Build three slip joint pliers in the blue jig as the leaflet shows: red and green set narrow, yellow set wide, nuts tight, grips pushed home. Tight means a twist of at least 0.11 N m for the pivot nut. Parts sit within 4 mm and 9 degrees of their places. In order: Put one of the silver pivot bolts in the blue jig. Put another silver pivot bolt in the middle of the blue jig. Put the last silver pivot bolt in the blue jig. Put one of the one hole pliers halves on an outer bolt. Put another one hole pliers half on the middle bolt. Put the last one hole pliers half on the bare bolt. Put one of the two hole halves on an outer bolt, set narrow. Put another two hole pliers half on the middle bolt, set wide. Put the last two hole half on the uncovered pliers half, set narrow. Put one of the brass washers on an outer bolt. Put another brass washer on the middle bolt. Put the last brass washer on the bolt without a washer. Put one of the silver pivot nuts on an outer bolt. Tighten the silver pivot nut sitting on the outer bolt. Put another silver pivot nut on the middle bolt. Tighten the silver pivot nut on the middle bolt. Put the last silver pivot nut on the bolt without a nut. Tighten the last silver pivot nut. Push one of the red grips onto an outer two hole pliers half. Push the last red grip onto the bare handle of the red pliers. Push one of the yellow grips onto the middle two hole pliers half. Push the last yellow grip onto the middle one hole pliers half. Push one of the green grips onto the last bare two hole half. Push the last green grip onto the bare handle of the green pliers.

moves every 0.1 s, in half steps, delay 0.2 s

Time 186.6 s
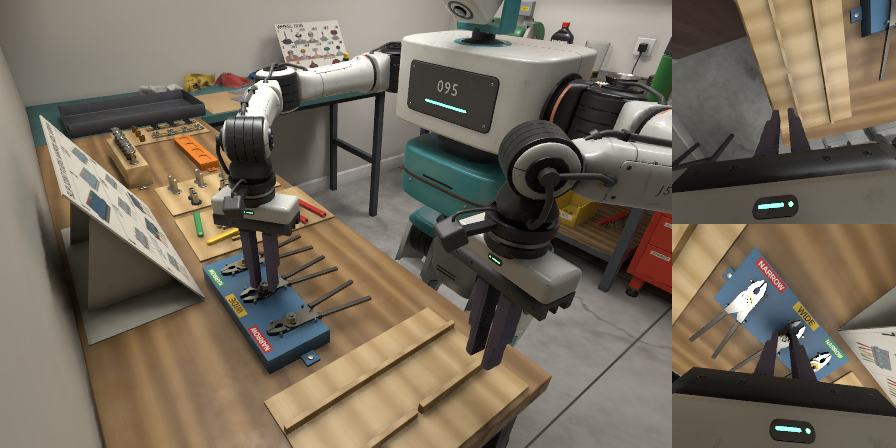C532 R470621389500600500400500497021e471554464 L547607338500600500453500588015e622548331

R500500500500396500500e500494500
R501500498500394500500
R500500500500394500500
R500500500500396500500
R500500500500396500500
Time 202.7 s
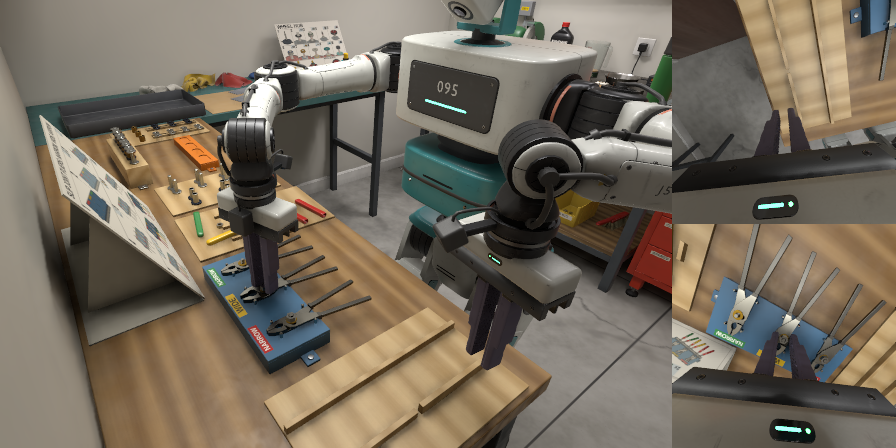C532 R470622389500600500594500467021e471554464 L547607338500600500453500588015e622548331

hold
R500500500500500500500
R500498500500500500479
hold
hold
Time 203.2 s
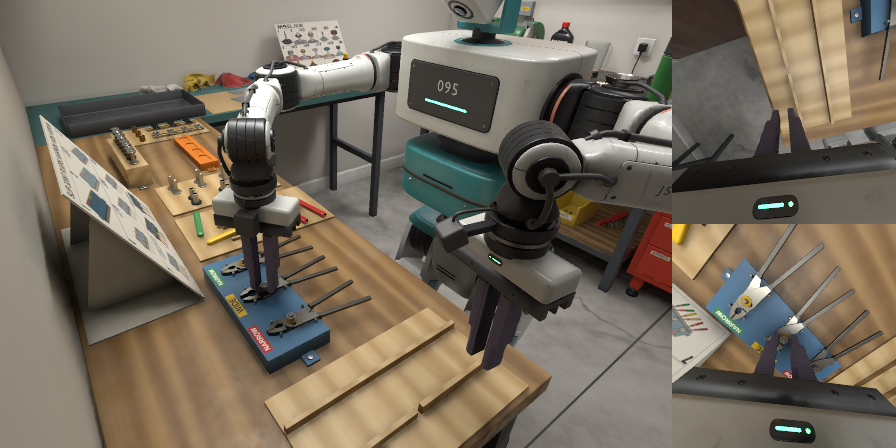C532 R470622389500600500596500472021e471554464 L547607338500600500453500588015e622548331

hold
R500502500500504500500
R500502500500538500500
R500502500500578500500e500498500
R500502500500598500500
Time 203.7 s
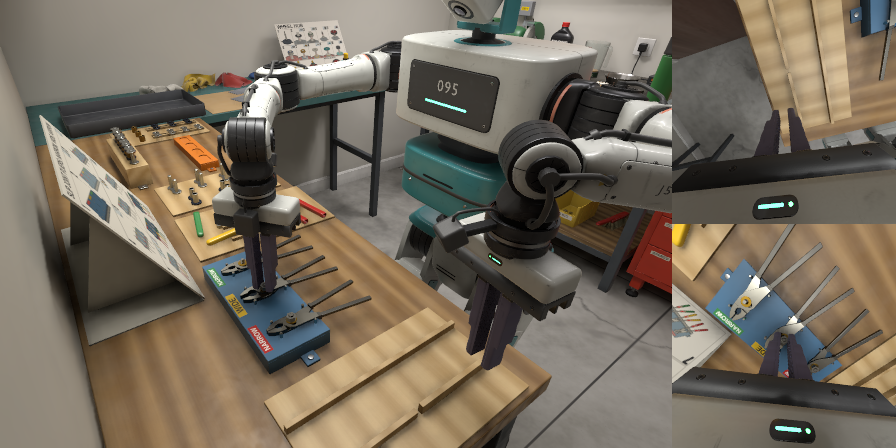C532 R470622389500600500592500460013e471554464 L547607338500600500453500588015e622548331

R500502500500604500500
R500502500500604500500
R500502500500604500500e500498500
R500502500500604500500
R500502500501604498500
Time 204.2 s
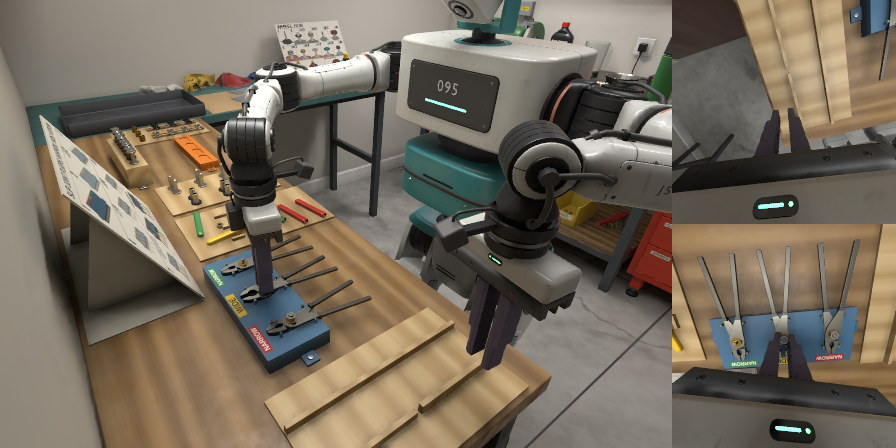C532 R470622389500600500518500402013e471554464 L547607338500600500453500588015e622548331

R500502500501606498500e501498498
R500502500500606500500
R502502501500604500500
R502502501501604498500
R502502501501604498500
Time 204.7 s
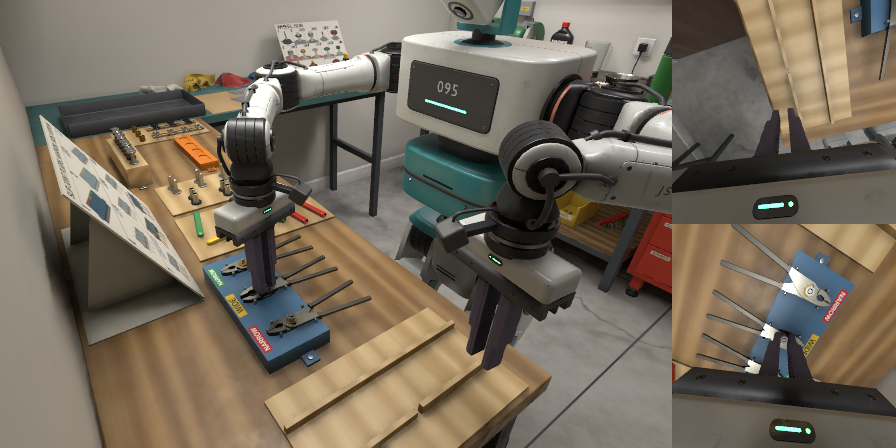C532 R470622389500600500426500432013e471555464 L547607338500600500453500588015e622548331

R500502500500604500500e501498496
R500502500500604500500
R500502500501604498500
R500502500501604498500e501500503
R500502500500604500500
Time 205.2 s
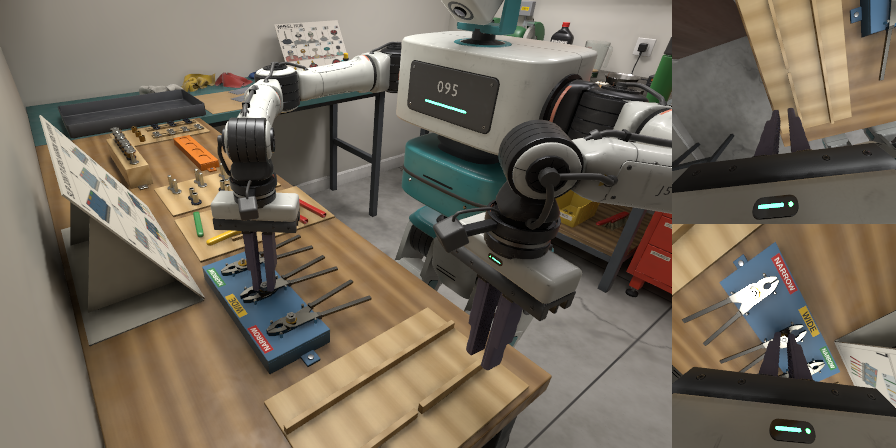C532 R470622389500600500406500535013e471555464 L547607338500600500453500588015e622548331

R500502500500604500500
R500502500500606500500
R501502498500606500500e501502503
R501502498498604499500
R501502498498604499500
